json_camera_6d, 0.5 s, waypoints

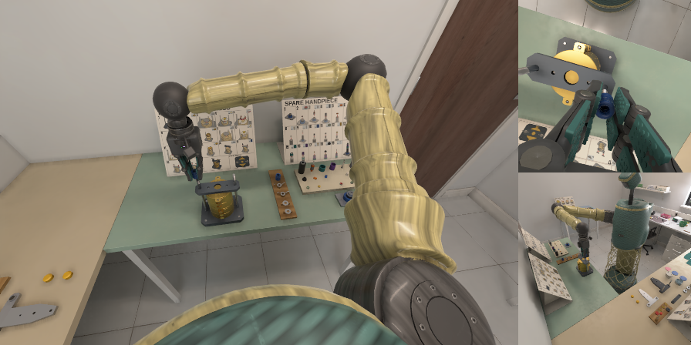R -203 -4 648, 0 72 70, -99 10 -10, 18. Base. Head -33 44. Camera 1455, 0 -72 -70
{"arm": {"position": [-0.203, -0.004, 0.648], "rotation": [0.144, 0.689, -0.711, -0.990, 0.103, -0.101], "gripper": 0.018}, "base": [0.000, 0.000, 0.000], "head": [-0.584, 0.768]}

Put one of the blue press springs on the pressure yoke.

{"arm": {"position": [-0.204, 0.000, 0.653], "rotation": [0.143, 0.689, -0.711, -0.990, 0.103, -0.100], "gripper": 0.000}, "base": [0.000, 0.000, 0.000], "head": [-0.581, 0.768]}
